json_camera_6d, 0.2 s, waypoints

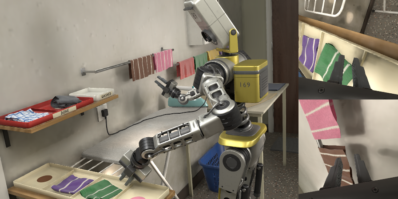R 56 -125 2152, -74 -60 30, -41 76 50, 26. L -92 307 1295, -43 67 61, 73 65 -20, 18. Base. Camera 1513, -10 -97 -24
{"right": {"position": [0.056, -0.125, 2.152], "rotation": [0.530, -0.250, 0.810, -0.413, 0.759, 0.504], "gripper": 0.026}, "left": {"position": [-0.092, 0.307, 1.295], "rotation": [0.530, -0.358, 0.769, 0.732, 0.651, -0.201], "gripper": 0.018}, "base": [0.000, 0.000, 0.000]}

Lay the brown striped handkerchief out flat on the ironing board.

{"right": {"position": [0.056, -0.125, 2.152], "rotation": [0.530, -0.250, 0.810, -0.413, 0.759, 0.504], "gripper": 0.026}, "left": {"position": [-0.084, 0.289, 1.291], "rotation": [0.530, -0.359, 0.768, 0.732, 0.651, -0.201], "gripper": 0.022}, "base": [0.000, 0.000, 0.000]}
